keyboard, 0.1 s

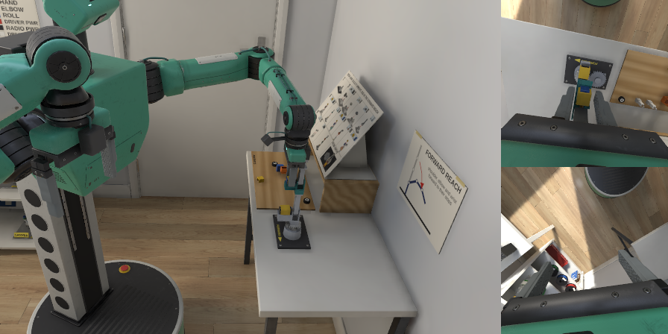R -241 379 516, 1 100 -1, 39 1 92, 110. L 168 669 1013, 0 100 1, -6 -1 100, 33. Base. Camera 903, 3 53 85, 100 -6 0

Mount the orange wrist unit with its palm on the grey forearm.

L> r5
